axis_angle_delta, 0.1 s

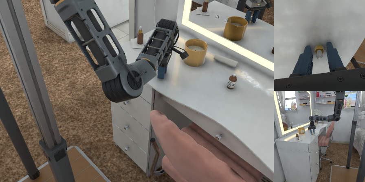R 670 -130 320, 0 0 -100, -89 -46 0, 33. Camera -59 -716 1097, 51 52 -69, 72 -69 2

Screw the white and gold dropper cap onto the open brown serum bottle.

position: 0.0 0.0 0.0; rotation: -0.80 -0.60 0.00 0.3; gripper: 2.6
